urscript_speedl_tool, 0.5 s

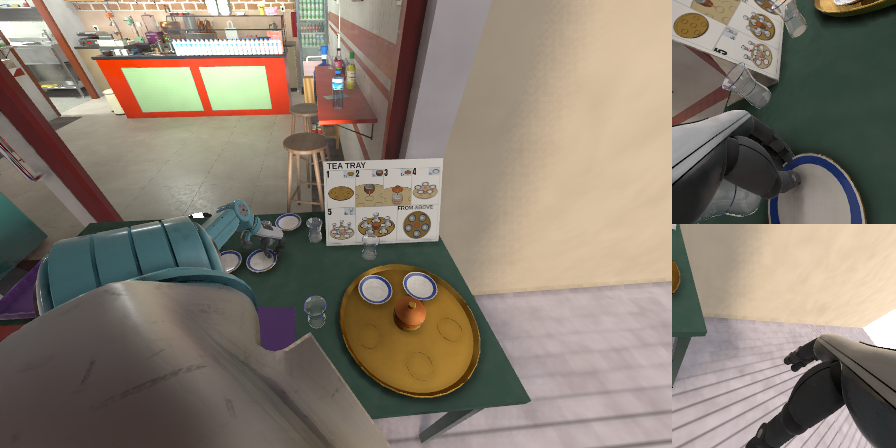R 446 462 -86, 0 100 0, 79 0 62, 96, tips 15 -12 123, 21 106 124, 4 106 125. L -220 655 572, -12 99 -9, -80 -15 -58, 8, tips 15 -35 124, 21 -58 125, 4 -58 125. Base. Head 52 42. Camera 673, 0 67 74, 100 0 0

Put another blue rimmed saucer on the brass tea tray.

speedl(in_tool([0.000, 0.000, 0.000, 0.00, 0.00, 0.00]), a=5) # right
rq_move(0) # right
set_thumb([0.000, 0.000, 0.000]) # right
set_index([0.000, 0.000, 0.000]) # right
set_middle([0.000, 0.000, 0.000]) # right
speedl(in_tool([0.000, 0.004, -0.019, 0.00, 0.00, 0.00]), a=5) # left
rq_move(255) # left
set_thumb([0.002, -0.010, -0.005]) # left
set_index([0.000, 0.007, -0.003]) # left
set_middle([0.000, 0.002, -0.003]) # left
set_base([0.000, 0.000, 0.000])
set_head([0.00, 0.00])
